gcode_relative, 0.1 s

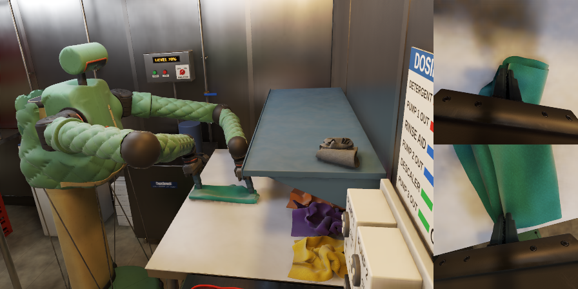R 567 13 924, 22 0 -98, -2 -100 0, 2. L 808 10 922, 24 0 -97, 0 -100 0, 2. Base. Camera 1104 -1336 1646, -29 89 -34, 96 28 -8

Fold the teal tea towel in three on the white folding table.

T1 G91 G1 X0.6 Y-0.7 Z-1.1 A0.0 B0.0 C0.0 S0.0
T2 G91 G1 X0.5 Y-0.5 Z-1.3 A0.0 B0.0 C0.0 S0.0
